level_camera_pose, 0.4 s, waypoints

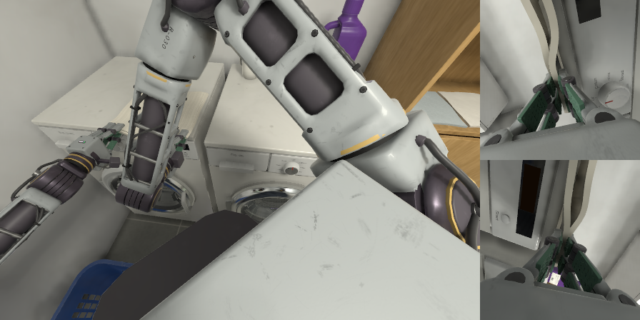R -190 406 426, 13 18 98, 2 -98 18, 5. L -406 407 456, 13 12 98, -2 99 -11, 7. Camera 424, 0 78 63, 100 0 0
R452601357513518598502402518005 L398602364513512598498599489007

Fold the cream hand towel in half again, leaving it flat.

R452600357513520597502402520000 L398601364513519597497598481006
